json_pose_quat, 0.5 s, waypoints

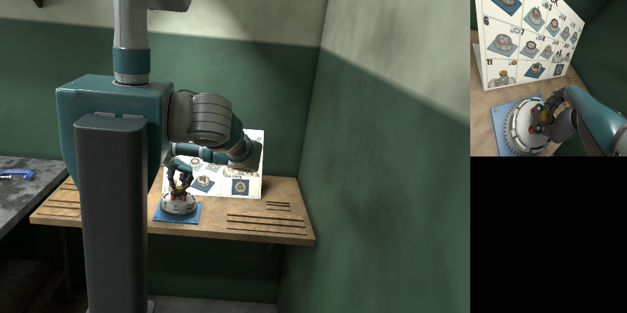R 516 -48 105, 0 -1 -100, 61 -79 1, 23, tips 13 28 124, 24 66 125, 6 66 124, -10 43 56, -22 41 51. Base. Camera -720 -205 757, 92 -3 -38, 0 -100 9
{"arm": {"position": [0.516, -0.048, 0.105], "rotation": [0.004, 0.946, 0.324, 0.000], "gripper": 0.023, "thumb": [0.013, 0.028, 0.124], "index": [0.024, 0.066, 0.125], "middle": [0.006, 0.066, 0.124], "ring": [-0.010, 0.043, 0.056], "little": [-0.022, 0.041, 0.051]}, "base": [0.000, 0.000, 0.000]}

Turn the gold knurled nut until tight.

{"arm": {"rotation": [0.005, 0.909, 0.417, 0.000], "gripper": 0.029, "thumb": [0.013, 0.024, 0.124], "index": [0.024, 0.068, 0.125], "middle": [0.006, 0.069, 0.125], "ring": [-0.011, 0.043, 0.056], "little": [-0.021, 0.040, 0.052]}}
